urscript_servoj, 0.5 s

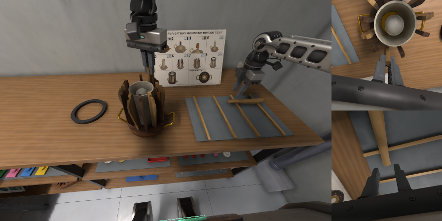R joints 95 55 -99 73 -86 85 -71, 516 -389 90, 0 0 -100, -100 3 0, 31. L joints 120 7 -113 69 -55 85 27, 493 16 230, 1 1 -100, 46 89 1, 7. Torso joints 415. Base. Head -5 48. Camera 118 -7 427, 67 -6 -74, -9 -100 0
servoj([1.6494, 0.9623, -1.7321, 1.2714, -1.5005, 1.4909, -1.2412]) # right
rq_move(184) # right
servoj([2.1021, 0.1208, -1.9789, 1.2089, -0.9665, 1.4824, 0.4674]) # left
rq_move(238) # left
set_torso([0.415])
set_base([0.000, 0.000, 0.0000])
set_head([-0.0885, 0.8359])

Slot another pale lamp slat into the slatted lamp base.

servoj([1.6138, 0.9620, -1.7376, 1.2680, -1.5090, 1.4517, -1.2437]) # right
rq_move(255) # left
